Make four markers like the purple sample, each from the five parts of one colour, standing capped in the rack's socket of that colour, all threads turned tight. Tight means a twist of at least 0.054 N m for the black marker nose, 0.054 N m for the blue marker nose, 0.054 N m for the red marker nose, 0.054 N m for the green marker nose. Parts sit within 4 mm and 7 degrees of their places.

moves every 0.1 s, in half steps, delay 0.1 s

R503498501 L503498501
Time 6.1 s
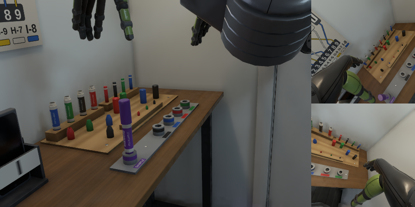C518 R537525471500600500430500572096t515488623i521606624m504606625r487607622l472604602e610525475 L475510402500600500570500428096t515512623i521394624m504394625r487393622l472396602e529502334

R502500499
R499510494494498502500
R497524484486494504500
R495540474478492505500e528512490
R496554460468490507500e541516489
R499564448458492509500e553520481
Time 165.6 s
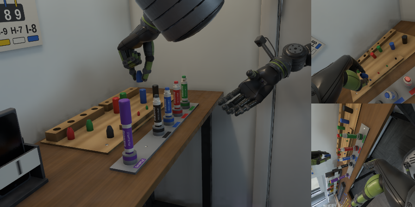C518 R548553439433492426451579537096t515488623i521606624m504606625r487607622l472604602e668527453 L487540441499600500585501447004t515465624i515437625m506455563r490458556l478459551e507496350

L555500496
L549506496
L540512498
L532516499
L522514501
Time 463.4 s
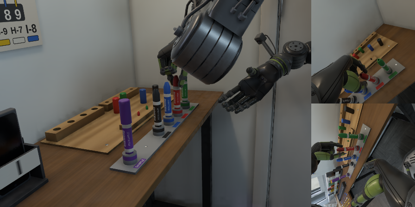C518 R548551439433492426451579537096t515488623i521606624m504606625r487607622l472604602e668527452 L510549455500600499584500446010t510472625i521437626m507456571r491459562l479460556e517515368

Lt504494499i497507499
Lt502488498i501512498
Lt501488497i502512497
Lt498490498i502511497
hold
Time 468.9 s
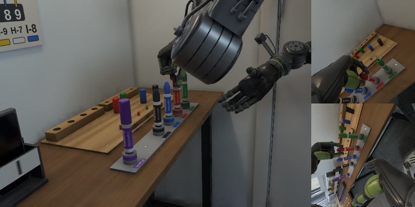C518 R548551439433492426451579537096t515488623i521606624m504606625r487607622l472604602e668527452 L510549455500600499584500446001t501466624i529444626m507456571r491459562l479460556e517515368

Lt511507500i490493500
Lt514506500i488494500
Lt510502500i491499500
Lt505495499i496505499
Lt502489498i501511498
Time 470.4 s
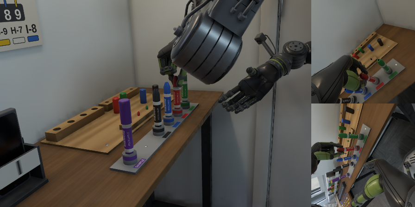C518 R548551439433492426451579537096t515488623i521606624m504606625r487607622l472604602e668527452 L510549455500600499584500446001t507465624i523443626m507456571r491459562l479460556e517515368

Lt497500500i503501500
Lt496502500i505499500
Lt497503500i504497500
Lt501505500i499495500
Lt508507500i492493500
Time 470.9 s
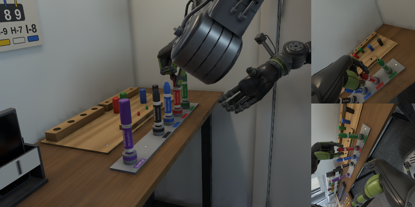C518 R548551439433492426451579537096t515488623i521606624m504606625r487607622l472604602e668527452 L510549455500600499584500446002t502466624i529443625m507456571r491459562l479460556e517515368

Lt513507500i488494500
Lt512503500i489497500
Lt507498499i494503499
Lt503491499i499509499
Lt501488498i502513498
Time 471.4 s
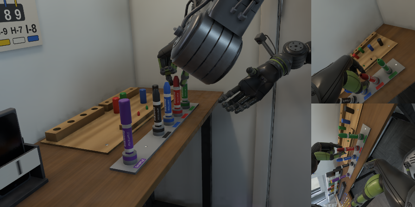C518 R548551439433492426451579537096t515488623i521606624m504606625r487607622l472604602e668527452 L510549455500600499584500446009t516471624i515438625m507456571r491459562l479460556e517515368

Lt498489498i502512497
L503500501
Lt497490497i502511496
Lt498489497i503511496
Lt498488497i504511496
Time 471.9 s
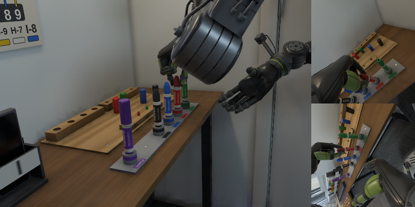C518 R548551439433492426451579537096t515488623i521606624m504606625r487607622l472604602e668527452 L510549455500600499584500446005t513469624i516441626m507456571r491459562l479460556e517516368

Lt498487498i504511497
Lt498486498i503512497
Li502512497
L500500500t502488498i501512496
Lt498499500i503502499
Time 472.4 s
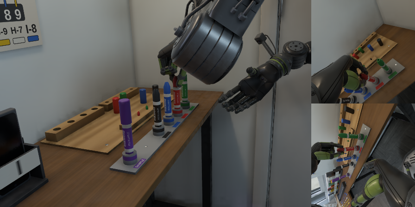C518 R548551439433492426451579537096t515488623i521606624m504606625r487607622l472604602e668527452 L510549455500600499584500446000t505464624i525445626m507456571r491459562l479460556e517516368

Lt496502500i503499499
Lt496503500i504497500
Lt499504500i500496500
Lt505507500i495494500
Lt512507500i489494500
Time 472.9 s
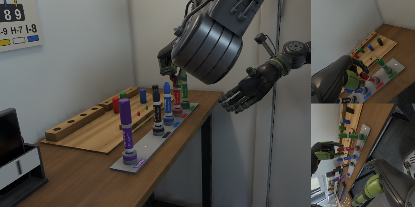C518 R548551439433492426451579537096t515488623i521606624m504606625r487607622l472604602e668527452 L510550455500600499584500446003t502467624i528442625m507456571r491459562l479460556e517515367

Lt513505500i488495500
Lt509500500i492500500
Lt504494499i497506499
Lt502489498i501512498
Lt501488498i502512498
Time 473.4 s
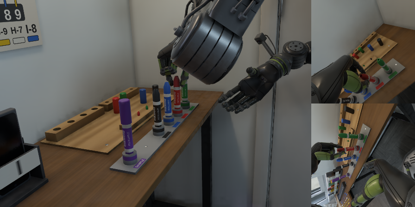C518 R548551439433492426451579537096t515488623i521606624m504606625r487607622l472604602e668527452 L510550455500600499584500446006t516469624i516440625m507456571r491459562l479460556e517515367

Lt498490498i502511497
Lt497490498
Lt497489497i503511496
Lt498488497i504511496
Lt498487497
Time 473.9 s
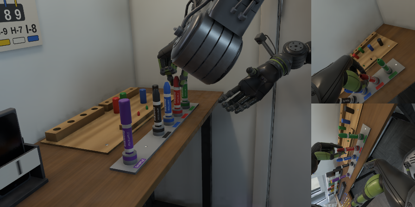C518 R548551439433492426451579537096t515488623i521606624m504606625r487607622l472604602e668527452 L510549455500600499584500446005t513469625i517441625m507456571r491459562l479460556e517515367

Lt498487498i503512497
Lt499487498i502512497
Lt501487498i501512497
Li499512496
Lt496500500i503500500
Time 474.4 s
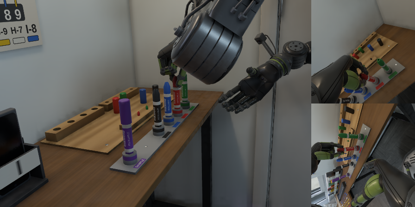C518 R548551439433492426451579537096t515488623i521606624m504606625r487607622l472604602e668527452 L510549455500600499584500446000t505464624i525445626m507456571r491459562l479460556e517515368

Lt495502500i505498500
Lt497504500i503497500
Lt503506500i498494500
Lt509507500i491493500
Lt513506500i487494500
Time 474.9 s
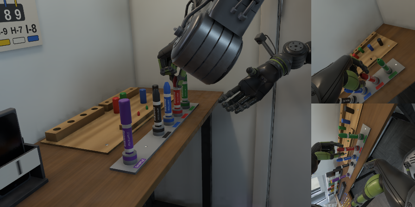C518 R548551439433492426451579537096t515488623i521606624m504606625r487607622l472604602e668527452 L510550455500600499584500446005t504469624i527441626m507456571r491459562l479460556e517515367

Lt511503500i490498500
Lt507497499i496504499
Lt503490498i500510498
Lt501487498i502513497
Lt498489498
